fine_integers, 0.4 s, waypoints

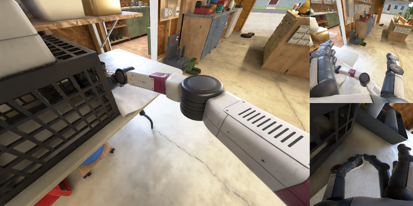R 879 229 769, 50 71 -50, 85 -29 44, 0, tips 0 -8 144, 23 89 139, 0 10 147, -23 89 139. L 477 -59 1360, 89 -41 -21, -42 -91 0, 126, tips 0 76 145, 23 -74 147, 0 -74 147, -23 -74 147. Head -7 46. Camera 346 -10 1127, 69 -9 -72, -12 -99 0
87948,22905,76943,-18821,-17269,-14368,26,0,-837,14351,2303,8900,13910,0,959,14658,-2303,8926,13931,47725,-5899,135964,21956,-4886,17796,12610,0,7570,14488,2303,-7401,14657,0,-7402,14657,-2303,-7402,14656,-1223,7975

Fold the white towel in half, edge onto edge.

87963,22907,76908,-18813,-17272,-14372,2320,0,-2101,14469,2303,10258,12950,0,1816,14651,-2303,10266,12876,47737,-5896,135967,21945,-4885,17778,12610,0,7575,14485,2303,-7410,14652,0,-7410,14652,-2303,-7410,14652,-1207,7978
